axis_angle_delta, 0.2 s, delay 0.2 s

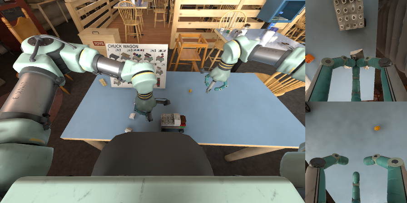R 535 -346 849, 0 0 -100, 73 -69 0, 40, tips 0 -28 133, 24 14 133, -25 14 133. L 365 28 837, -1 0 -100, -93 -37 1, 4, tips 0 10 132, 9 -5 132, -8 -5 132. Base. Head 0 52. Camera 101 -1 1282, 62 0 -79, 0 -100 0

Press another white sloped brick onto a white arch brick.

right position: 0.0 0.0 0.0; gripper: 4.0; thumb: 0.0 0.0 0.0; index: 0.0 0.0 0.0; middle: 0.1 0.0 0.0
left position: -0.8 -8.6 0.0; rotation: -0.01 0.03 -1.00 7.5; gripper: 0.0; thumb: 0.0 -0.9 -0.6; index: -1.2 0.7 -1.0; middle: 1.2 0.7 -1.0
base: 0.0 0.0 0.0
head: 0.1 0.0
